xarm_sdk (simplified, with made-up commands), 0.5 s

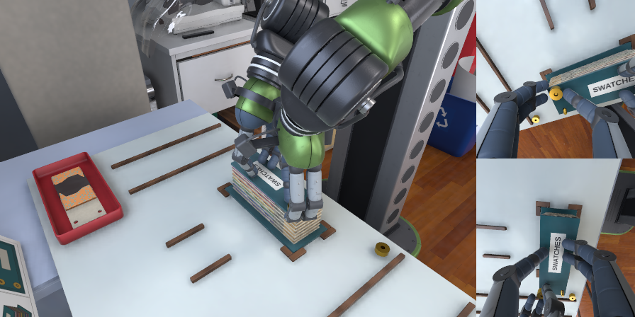R 462 117 98, 0 0 -100, -98 -18 0, 20, tips 0 -19 146, 12 18 147, -12 17 146. L 482 221 96, 3 3 -100, -47 -88 -4, 21, tips 0 20 146, 12 -19 147, -12 -19 147. Base. Camera 749 465 446, -46 -66 -60, -81 59 -3
right.set_servo_cartesian([462.0, 117.3, 98.0, -179.8, 0.0, -79.7])
right.set_gripper_position(135)
right.move_thumb(0.0, -19.4, 145.6)
right.move_index(11.5, 18.1, 146.9)
right.move_middle(-11.5, 17.3, 146.2)
left.set_servo_cartesian([482.1, 220.6, 95.9, -177.6, -0.4, -27.8])
left.set_gripper_position(144)
left.move_thumb(0.0, 19.7, 145.7)
left.move_index(11.5, -18.7, 146.6)
left.move_middle(-11.5, -18.9, 146.7)
base.move(0.0, 0.0, 0.0)

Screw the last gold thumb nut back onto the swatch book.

right.set_servo_cartesian([462.0, 117.2, 98.0, -179.8, 0.0, -79.7])
right.move_thumb(0.0, -18.8, 145.9)
right.move_index(11.5, 18.5, 146.2)
right.move_middle(-11.5, 17.4, 146.5)
left.set_servo_cartesian([482.1, 220.6, 96.0, -177.6, -0.4, -27.8])
left.set_gripper_position(0)
left.move_thumb(0.0, 1.0, 137.8)
left.move_index(11.5, -3.9, 141.6)
left.move_middle(-11.5, -4.0, 141.8)
base.move(-0.1, 0.0, 0.0)
